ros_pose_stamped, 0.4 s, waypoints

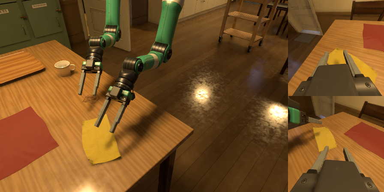R 467 109 94, 70 49 -52, 58 -82 0, 50. L 542 312 94, 83 23 -52, 26 -97 0, 50. Base. Camera 788 701 570, -59 -52 -62, -66 75 0
right_pose: {position: {x: 0.4672, y: 0.1087, z: 0.0941}, orientation: {x: -0.831, y: -0.263, z: -0.467, w: 0.149}}
right_gripper: {position: 0.0503}
left_pose: {position: {x: 0.5420, y: 0.3119, z: 0.0944}, orientation: {x: -0.863, y: -0.114, z: -0.487, w: 0.066}}
left_gripper: {position: 0.0496}
base: {forward: 0.0000, left: 0.0000, turn_left: 0.000}

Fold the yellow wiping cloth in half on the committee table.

right_pose: {position: {x: 0.4662, y: 0.1079, z: 0.0961}, orientation: {x: -0.828, y: -0.262, z: -0.472, w: 0.150}}
left_pose: {position: {x: 0.5404, y: 0.3114, z: 0.0964}, orientation: {x: -0.859, y: -0.114, z: -0.494, w: 0.067}}
base: {forward: 0.0001, left: 0.0003, turn_left: 0.000}
